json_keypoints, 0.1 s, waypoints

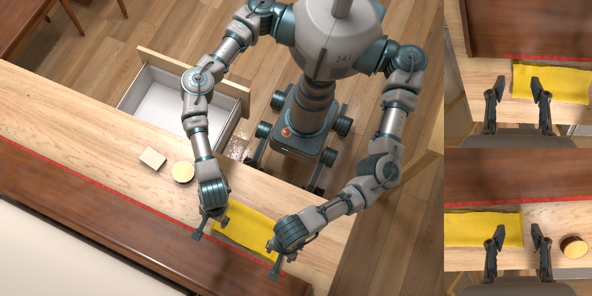R 681 -102 891, 10 0 -99, -1 -100 0, 50. L 690 114 892, 11 1 -99, 0 -100 -1, 50. Base. Camera 879 81 2112, -32 -20 -93, -43 90 -5
{"right": {"points": [668.9, -102.6, 1010.6, 681.8, -67.2, 891.3, 680.9, -137.6, 891.1]}, "left": {"points": [676.4, 112.4, 1011.7, 689.7, 78.5, 892.1, 689.5, 148.7, 892.8]}, "base": [0.0, 0.0, 0.000]}

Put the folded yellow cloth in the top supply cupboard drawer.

{"right": {"points": [670.9, -89.9, 972.8, 682.2, -54.8, 853.3, 681.3, -125.2, 853.3]}, "left": {"points": [680.6, 104.2, 974.0, 692.5, 70.9, 854.1, 692.3, 141.1, 855.2]}, "base": [0.1, -0.1, 0.000]}
